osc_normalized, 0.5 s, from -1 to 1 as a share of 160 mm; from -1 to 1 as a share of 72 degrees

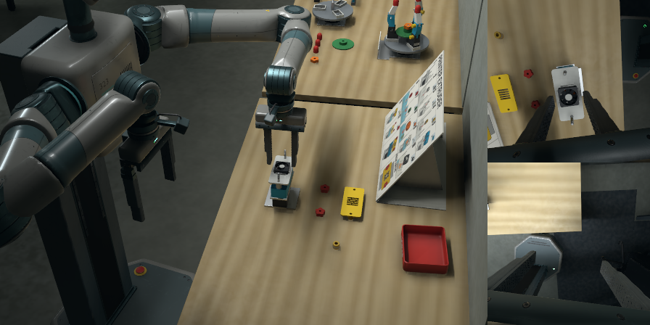R 396 -301 363, 0 0 -100, 0 -100 0, 128. L 508 159 141, 0 0 -100, -98 -19 0, 56. Base. Camera 1051 -1222 1333, -34 70 -63, 92 40 -5

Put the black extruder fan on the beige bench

[0.000, 0.000, 0.000, 0.000, 0.000, 0.000, -1.00, 0.003, -0.001, -0.083, 0.000, 0.000, 0.000, 0.12, 0.000, 0.000, 0.000]
